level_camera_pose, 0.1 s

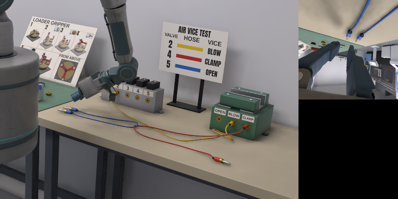R -240 545 1760, -79 58 20, -31 -8 -95, 24. Camera 607, 3 29 96, 100 -9 0
R440636690421558520469492405024

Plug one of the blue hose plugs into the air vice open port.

R439638690421558521469492405024
